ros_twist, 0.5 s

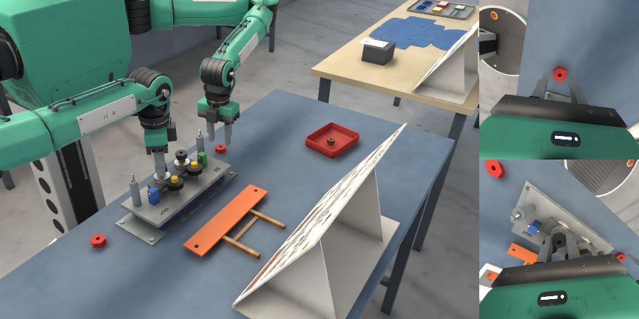R 463 -69 115, 0 -1 -100, -71 70 0, 27. L 432 195 47, 1 0 -100, 98 19 1, 42. Base. Camera 1103 -624 713, -48 66 -57, 81 59 -1

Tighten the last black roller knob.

right_twist: {linear: {x: 0.001, y: -0.001, z: -0.001}, angular: {x: 0.01, y: -0.02, z: -2.03}}
right_gripper: {position: 0.016}
left_twist: {linear: {x: 0.000, y: 0.000, z: 0.000}, angular: {x: 0.00, y: 0.00, z: 0.00}}
left_gripper: {position: 0.042}
cmd_vel: {linear: {x: 0.000, y: 0.000}, angular: {z: 0.000}}
